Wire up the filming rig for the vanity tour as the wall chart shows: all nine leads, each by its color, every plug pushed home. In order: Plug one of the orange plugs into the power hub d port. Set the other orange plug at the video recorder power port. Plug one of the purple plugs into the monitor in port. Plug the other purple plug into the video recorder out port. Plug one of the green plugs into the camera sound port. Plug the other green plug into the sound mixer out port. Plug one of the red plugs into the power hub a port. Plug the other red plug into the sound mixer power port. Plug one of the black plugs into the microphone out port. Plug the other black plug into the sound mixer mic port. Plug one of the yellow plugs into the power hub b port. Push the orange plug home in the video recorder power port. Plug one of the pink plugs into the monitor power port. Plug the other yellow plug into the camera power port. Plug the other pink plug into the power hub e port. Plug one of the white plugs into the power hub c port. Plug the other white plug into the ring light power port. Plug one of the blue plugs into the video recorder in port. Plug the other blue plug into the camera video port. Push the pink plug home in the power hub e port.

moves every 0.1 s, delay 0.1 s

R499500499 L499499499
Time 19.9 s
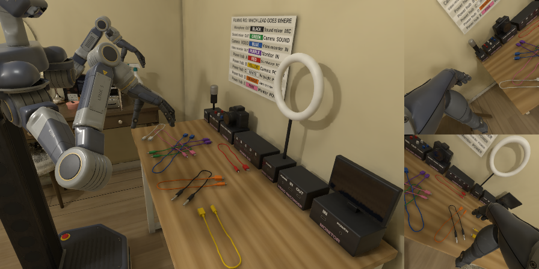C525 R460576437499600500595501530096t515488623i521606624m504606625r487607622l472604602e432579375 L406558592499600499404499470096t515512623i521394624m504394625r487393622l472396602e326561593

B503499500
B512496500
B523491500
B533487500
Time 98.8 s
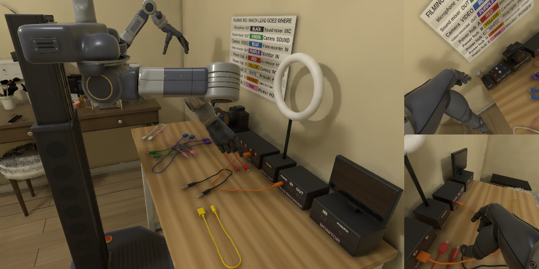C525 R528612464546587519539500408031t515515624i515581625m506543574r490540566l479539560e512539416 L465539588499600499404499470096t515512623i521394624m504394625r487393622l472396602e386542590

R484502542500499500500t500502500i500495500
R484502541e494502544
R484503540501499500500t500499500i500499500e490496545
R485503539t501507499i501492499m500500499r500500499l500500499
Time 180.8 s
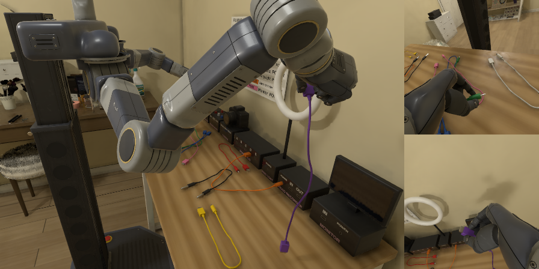C525 R551531372501565576600500499005t516532624i516559625m506545562r490543555l478542551e474554354 L476626561469594515539499592000t516464624i516442625m506455562r490458556l478458551e438547585

hold
hold
hold
hold
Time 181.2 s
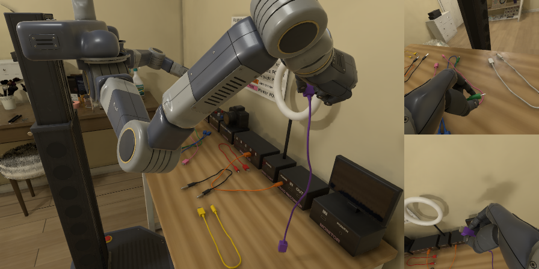C525 R551531372501565576600500499005t516532624i516559625m506545562r490543555l478542551e474554354 L476626561469594515539499592000t516464624i516442625m506455562r490458556l478458551e438547585

hold
hold
hold
hold
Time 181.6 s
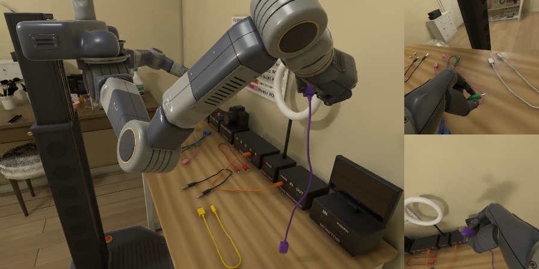C525 R551531372501565576600500499005t516532624i516559625m506545562r490543555l478542551e474554354 L476626561469594515539499592000t516464624i516442625m506455562r490458556l478458551e438547585

hold
hold
hold
hold
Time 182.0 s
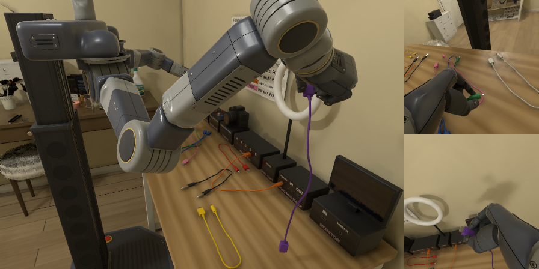C525 R551531372501565576600500499005t516532624i516559625m506545562r490543555l478542551e474554354 L476626561469594515539499592000t516464624i516442625m506455562r490458556l478458551e438547585

hold
hold
hold
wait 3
R500499503500503500500
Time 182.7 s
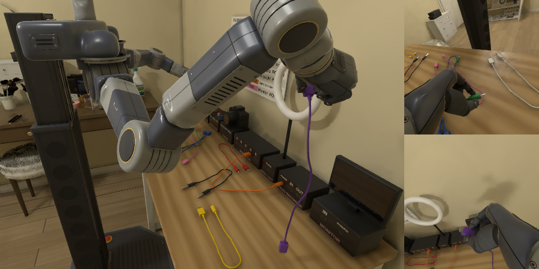C525 R551531372501565576600500499005t516532624i516559625m506545562r490543555l478542551e474554354 L476626561469594515539499592000t516464624i516442625m506455562r490458556l478458551e438547585

R502499505500507500500t507537482i508463478
R502500506500509500500
R502499506500509499500
R502499506500510499500
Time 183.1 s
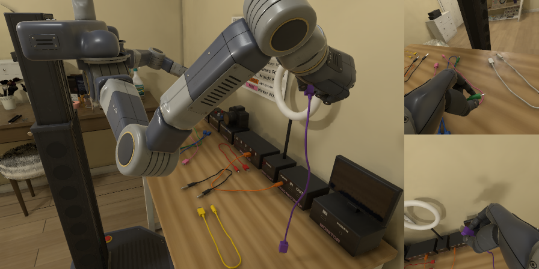C525 R553531374509565576599500489005t519532624i516559625m506545562r490543555l478542551e473557354 L476626561469594515539499592000t516464624i516442625m506455562r490458556l478458551e438547585

R503499508500511500500
R503500509500512500500t501537482
R503499509500513500500
R503499510500514500500e500509502
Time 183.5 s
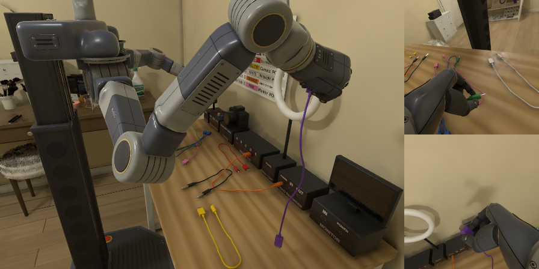C525 R555531377522565573596500471005t520532624i516559625m506545562r490543555l478542551e471560354 L476626561469594515539499592000t516464624i516442625m506455562r490458556l478458551e438547585

R503499511500516500500
R503499512500517500500
R503499513500517500500
R503499514500518499500t499536482
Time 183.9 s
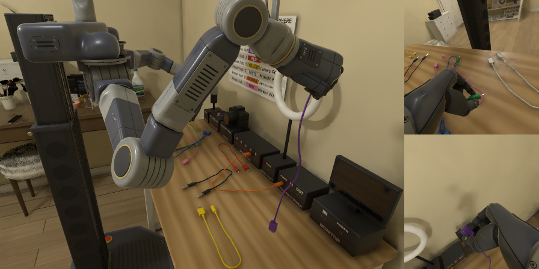C525 R558531381539565565586500449005t520532624i516559625m506545562r490543555l478542551e471563355 L476626561469594515539499592000t516464624i516442625m506455562r490458556l478458551e438547585

R503499515500519500500
R503499515500519500500
R503499514500518500500e514493506
R502500514500518500500
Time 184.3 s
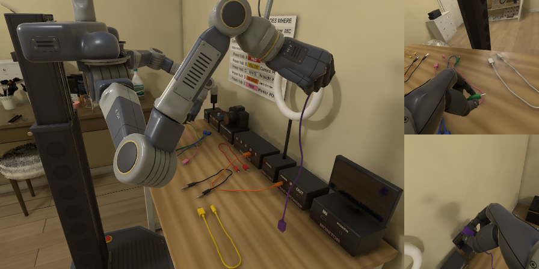C525 R560531387557564551568500426005t518532624i516559625m506545562r490543555l478542551e474561356 L476626561469594515539499592000t516464624i516442625m506455562r490458556l478458551e438547585

R501501513500518500500
R501502513500517500500e514484505
R501503513500516500500e512478502
R501504512500515500500e511476502
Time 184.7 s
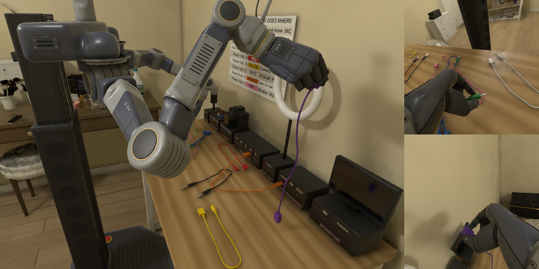C525 R562532393568564535546500411005t518532624i516559625m506545562r490543555l478542551e480554358 L476626561469594515539499592000t516464624i516442625m506455562r490458556l478458551e438547585

R500504511500514500500e511476503
R499504510500512500500e510475504
R499504509500511501500e510477505
R500503508500510501500e512481508
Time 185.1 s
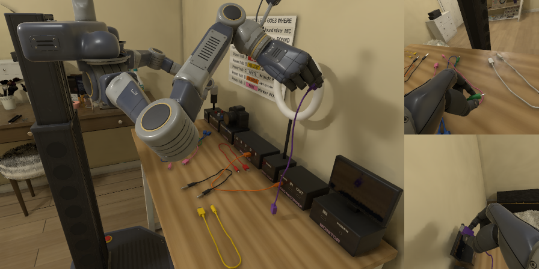C525 R563534397574564520527499404005t518532624i516559625m506545562r490543555l478542551e484543359 L476626561469594515539499592000t516464624i516442625m506455562r490458556l478458551e438547585

R500503507500510500500e512485509
R500503507500509500500e511486509
R499501507500508500500
R499504504500506500500t500536482i508462477e506489506
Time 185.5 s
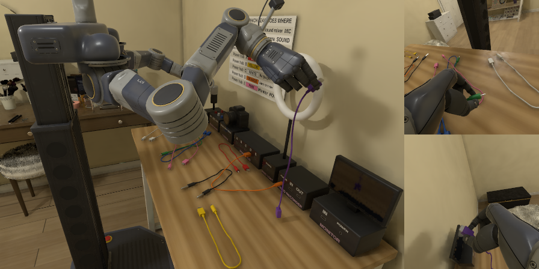C525 R563536400576564509512499401005t518532624i516559625m506545562r490543555l478542551e489537363 L476625561469594515539499592000t516464624i516442625m506455562r490458556l478458551e438547585

R499507501500504500500
R499507500500503500500e501495501
R499508500501503500500e501495501
R498507500500503500500t507536483e501493502
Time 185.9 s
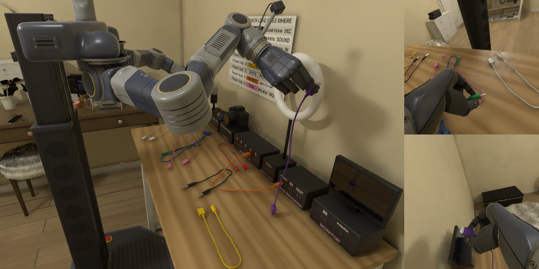C525 R563539401577564504506499400004t511533624i516559625m506545562r490543555l478542551e490534364 L476626561469594515539499592000t516464624i516442625m506455562r490458556l478458551e438547585

R498508500500503501500
R499513496500505503500t513535484e501493502
R498518491500507504500e499489500
R495521483501508504500t513536483e494488496
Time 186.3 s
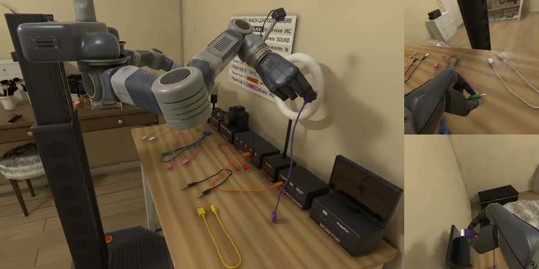C525 R563544400575566499499499400004t509533623i517559625m506545562r490543555l478542551e489531364 L476626561469594515539499592000t516464624i516442625m506455562r490458556l478458551e438547585

R493521477501509504500e490486492
R492521473500509503500e488484491
R491521472500508503500t512536482e487485492
R492522475501507504500e490492493
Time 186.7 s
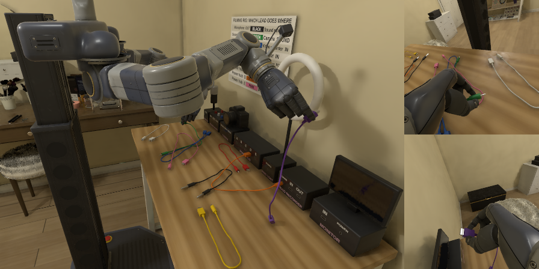C525 R561554389571570489485500401004t511533624i517559625m506545562r490543555l478542551e484525360 L476626561469594515539499592000t516464624i516442625m506455562r490458556l478458551e438547585

R493522477501507504500e493497495 Lt503477491
R492525479501506503500e492495495
R491526480501504503500i508463478
R490526480501503503500
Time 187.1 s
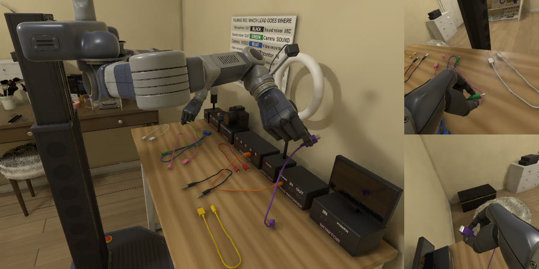C525 R557565379566573484476500403005t518532624i516559625m506545562r490543555l478542551e479524357 L476626561469594515539499592000t516464624i516442625m506455562r490458556l478458551e438547585

R490528481501503503500
R492528482501503503500t502537482
R493528484501503503500
R495529487501503503500
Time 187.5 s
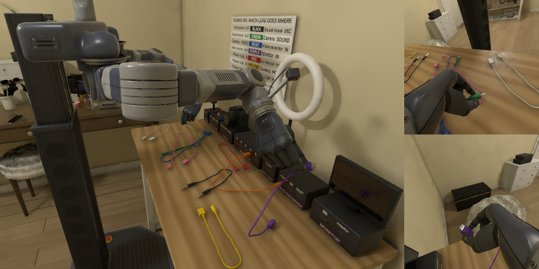C525 R554578370562577482471500404005t520532624i516559625m506545562r490543555l478542551e476529354 L476626561469594515539498592000t516464624i516442625m506455562r490458556l478458551e438547585

R497530489500502503500
R499531490500498504500t500536483
R501531491501494504500
R502532492501492503500
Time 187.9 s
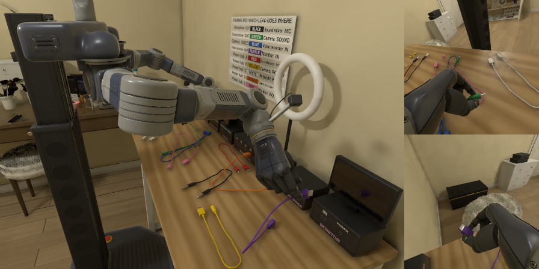C525 R553592366557580483472499404005t519532624i516559625m506545562r490543555l478542551e475535353 L476626561469594515539499592000t516464624i516442625m506455562r490458556l478458551e438547585

R503533495501492503500
R504531497501492504500
R505528499501491504500
R505525502501489502500
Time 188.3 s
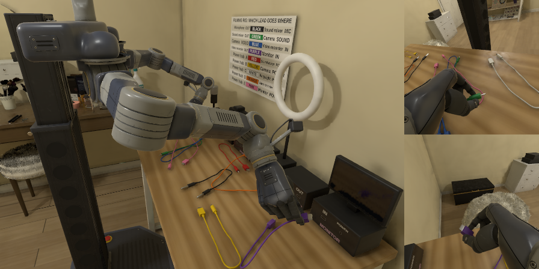C525 R555607364554584491485500401005t519532624i516559625m506545562r490543555l478542551e474540352 L476626561469594515539499592000t516464624i516442625m506455562r490458556l478458551e438547585

R506523506500487501500
R507522511499487502500
R510520517500487502500t500537482i508463477
R514519523500486501500
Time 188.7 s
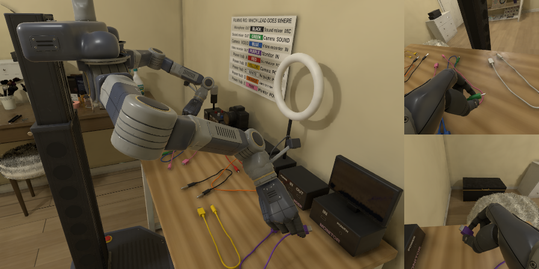C525 R559617368552585502504500400005t519532624i516559625m506545562r490543555l478542551e475544353 L476626561469594515539498592000t516464624i516442625m506455562r490458556l478458551e438547585

R516518526500486501500
R516514527500487501500
R515510527500489501500
R512507524500491501500
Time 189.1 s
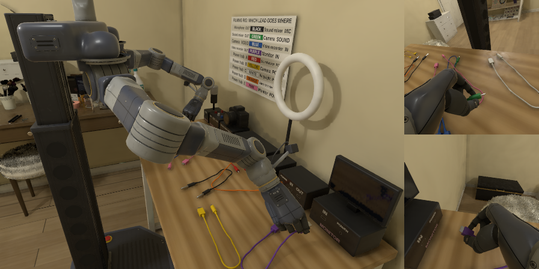C525 R566625379549586512524500403005t515532624i516559625m506545562r490543555l478542551e481547358 L476626561469594515539499592000t516464624i516442625m506455562r490458556l478458551e438547585

R508505519500493501500
R504502510
Rt508537482
R499499500500500499500
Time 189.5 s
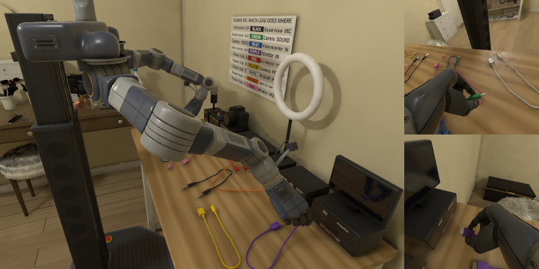C525 R569627386547587516532500405005t511532624i516559625m506545562r490543555l478542551e484548360 L476626561469594515539499592000t516464624i516442625m506455562r490458556l478458551e438547585

hold
hold
hold
hold
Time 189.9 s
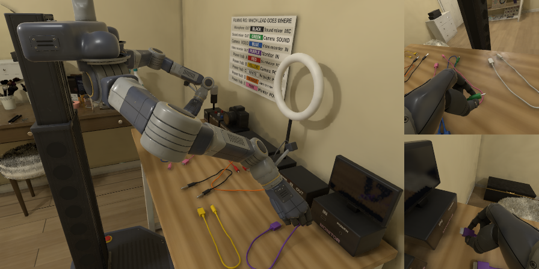C525 R569627386547587516532500405005t512532624i516559625m506545562r490543555l478542551e484548360 L476626561469594515539499592000t516464624i516442625m506455562r490458556l478458551e438547585

R499499499t510537482
hold
R499499499
hold
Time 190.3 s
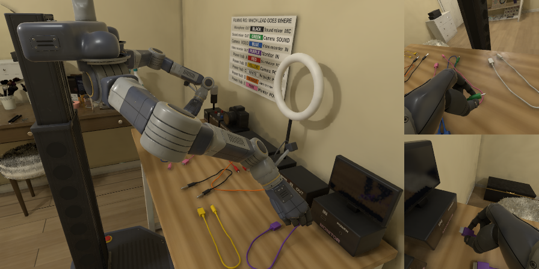C525 R569627386547587516532500405005t516532624i516559625m506545562r490543555l478542551e484548360 L476626561469594515539499592000t516464624i516442625m506455562r490458556l478458551e438547585

Lt501478491
hold
hold
hold
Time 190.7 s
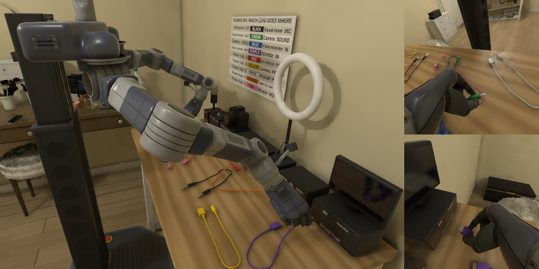C525 R569627386547587516532500405005t519531624i516558625m506545562r490543555l478542551e484548360 L476626561469594515539499592000t516464624i516442625m506455562r490458556l478458551e438547585

R500502499500499500500t502538482i508464479
R500506499
R499509499500498500500
R498510500500497500500
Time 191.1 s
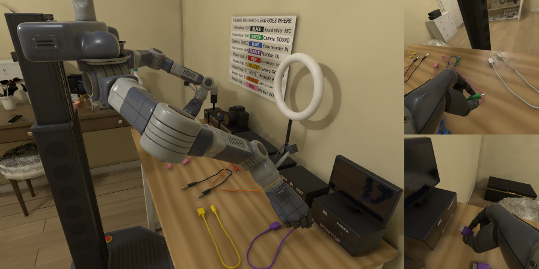C525 R570630385547587517534500406005t518532624i516558625m506545562r490543555l478542551e484549360 L476626561469594515539499592000t516464624i516442625m506455562r490458556l478458551e438547585

R498511500500497500500
R498512500
R499512500500499500500
R499512500
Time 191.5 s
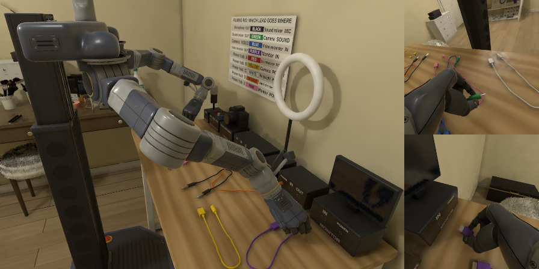C525 R569635385546587518537500407005t518532624i516558625m506545562r490543555l478542551e484552360 L476626561469594515539499592000t516464624i516442625m506455562r490458556l478458551e438547585

R499509500
R499505500
R498503500
hold
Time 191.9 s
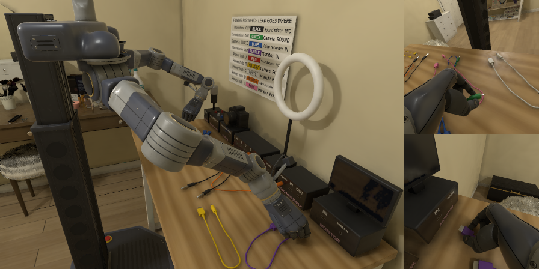C525 R569638385546587518537500407005t518532624i516558625m506545562r490543555l478542551e484554361 L476626561469594515539499592000t516464624i516442625m506455562r490458556l478458551e438547585

hold
hold
hold
Rt501538482i508464478
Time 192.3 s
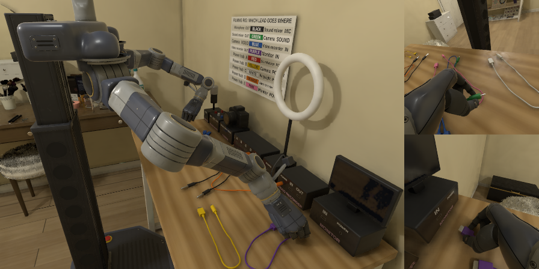C525 R569638385546587518537500407005t518532624i516558625m506545562r490543555l478542551e484554361 L476626561469594515539499592000t516464624i516442625m506455562r490458556l478458551e438547585

Rt500524491i504476489
Rt500504499i501496499
Rt500499500i499501500
Rt500498500i498502500
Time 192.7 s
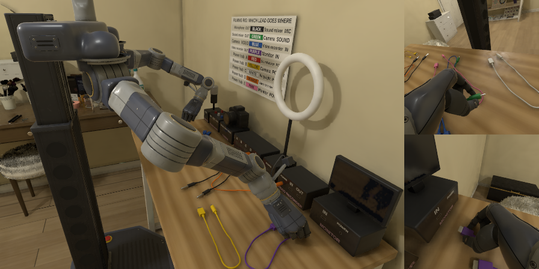C525 R569638385546587518537500407008t518530625i517560625m506545562r490543555l478542551e484554361 L476626561469594515539499592000t516464624i516442625m506455562r490458556l478458551e438547585

Rt500497500i499503500
Rt500494500i499506500m500500502r500499501l500499501
Rt499496500i499507500m500497504r500499502l501497503
Rt498498500i499504500m500499505r500498506l500499504
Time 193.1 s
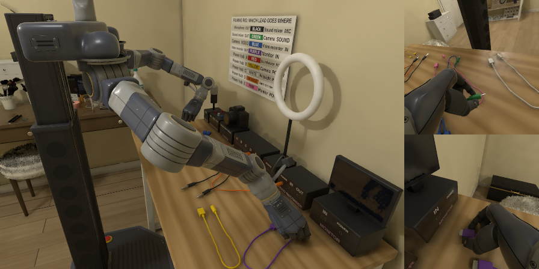C525 R569639385546587518537500407015t517525625i515566625m506544564r490542557l478540552e484554361 L476626561469594515539499592000t516464624i516442625m506455562r490458556l478458551e438547585

Rt498501500i500502500m500499508r500499504l501499503
Rr500499506l501500506
Rm500500505r500499505
hold
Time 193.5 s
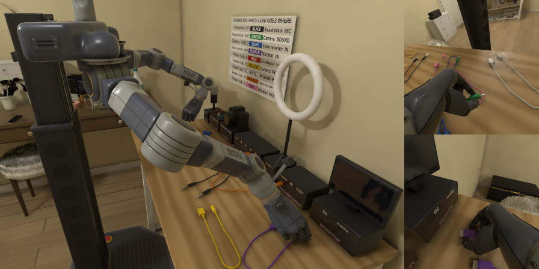C525 R569639385546587518537500407015t516525625i515568625m507543572r490541564l479539558e484554361 L476626561469594515539499592000t516464624i516442625m506455562r490458556l478458551e438547585

Rm500500502
Rr500500501l500500501
hold
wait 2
R499500500500494500500
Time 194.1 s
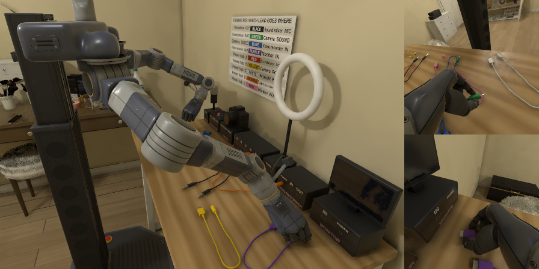C525 R569639385546587518537500407015t515526625i515568625m507543574r490540566l479539560e484554361 L476626561469594515539499592000t516464624i516442625m506455562r490458556l478458551e438547585

R499500500500488500500
R498500499500487500500
R498500499500488500500
R498500499501492499500
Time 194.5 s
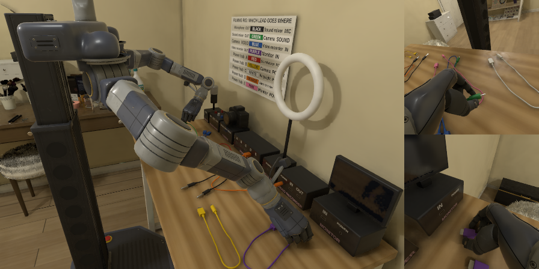C525 R569639385542587526553500415014t516526625i515568625m507543574r490540566l479539560e481552358 L476626561469594515539499592000t516464624i516442625m506455562r490458556l478458551e438547585

Rt498500499
R499500500500500500500
hold
R499499500
